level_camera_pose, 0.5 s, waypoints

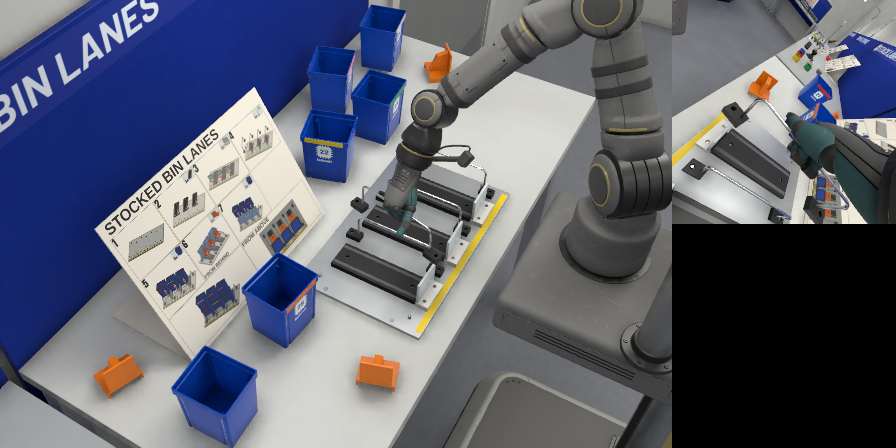R 107 1022 944, 5 99 10, -65 11 -75, 0, tips 46 84 65, 19 39 47, 4 38 45. Base. Camera 1159, -1 74 68, 100 1 0
R527756486505599510435511425000t500500500i500500500m500500500 B500500500

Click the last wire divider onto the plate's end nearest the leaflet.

R512770470501599511452510413000t501500500i500502499m500503499 B500501500
